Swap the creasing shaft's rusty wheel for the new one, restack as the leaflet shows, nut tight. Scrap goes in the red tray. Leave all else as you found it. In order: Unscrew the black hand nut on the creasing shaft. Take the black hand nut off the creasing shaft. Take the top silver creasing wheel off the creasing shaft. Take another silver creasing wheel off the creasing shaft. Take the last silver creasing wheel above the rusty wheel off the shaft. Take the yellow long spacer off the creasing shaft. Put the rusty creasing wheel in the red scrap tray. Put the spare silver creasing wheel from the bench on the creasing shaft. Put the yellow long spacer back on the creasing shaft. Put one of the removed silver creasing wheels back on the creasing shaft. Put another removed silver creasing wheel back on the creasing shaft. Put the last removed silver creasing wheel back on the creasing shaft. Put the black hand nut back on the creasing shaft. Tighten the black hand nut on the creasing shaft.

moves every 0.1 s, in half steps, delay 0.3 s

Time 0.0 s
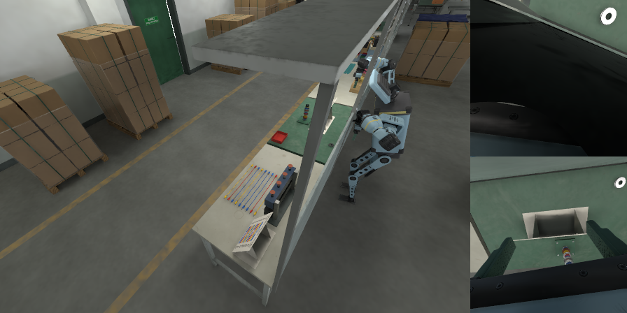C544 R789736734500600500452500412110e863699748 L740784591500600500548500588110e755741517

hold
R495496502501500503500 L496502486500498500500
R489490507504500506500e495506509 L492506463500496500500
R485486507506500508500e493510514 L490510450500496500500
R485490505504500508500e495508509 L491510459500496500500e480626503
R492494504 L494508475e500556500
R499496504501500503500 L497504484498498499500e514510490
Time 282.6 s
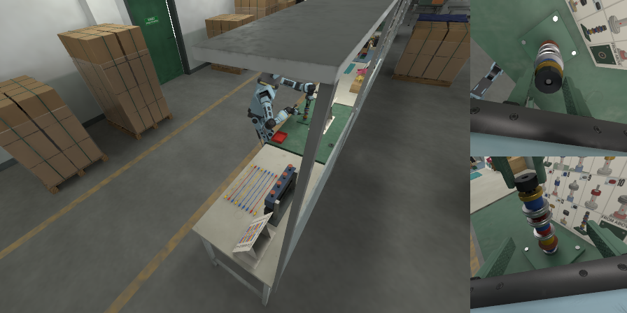C544 R677820763589531532534500406110e573808691 L695808775498600501513501401059e682782845

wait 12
L500500500500514500500
L498500499500538500500
L498500499500556500500
L500500500499562502500
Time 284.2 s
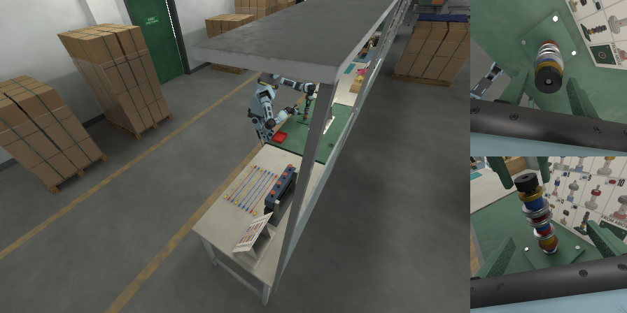C544 R677820763589531532534500406110e573808691 L695808775498600501510501400059e682782845

L500500500497562501500
L500500500497562501500
L500500500500548500500
L499500502500524500500
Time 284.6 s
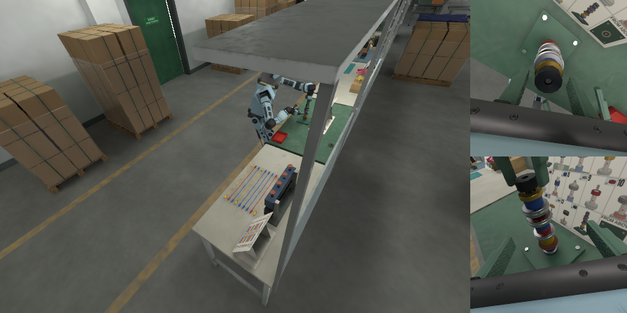C544 R677820763589531532534500406110e573808691 L695808775498600501467500406059e683780846

hold
L500500500
hold
hold
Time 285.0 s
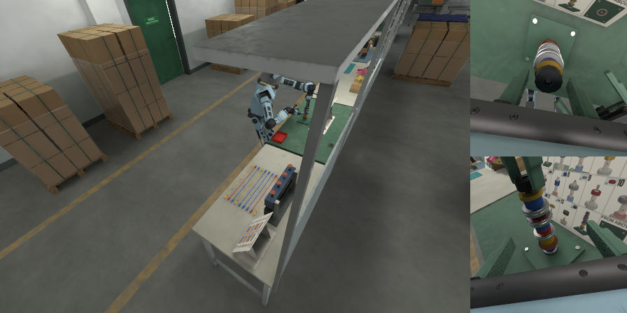C544 R677820763589531532534500406110e573808691 L694808775498600501446499416059e683780846

hold
hold
L500500500500500500492
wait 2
L498500499500500500492
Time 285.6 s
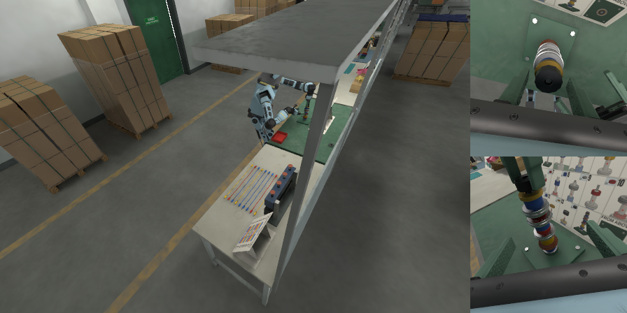C544 R677820763589531532534500406110e573808691 L694808775498600501447499415056e683780846

hold
L500500500500500500492
hold
L501500498500500500492
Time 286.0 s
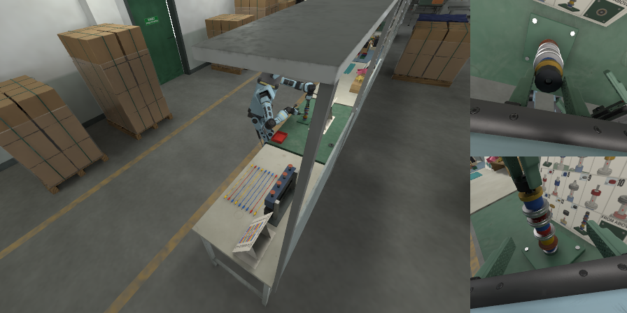C544 R677820763589531532534500406110e573808691 L694808775498600501446499416043e683780846

hold
hold
L500500500
hold
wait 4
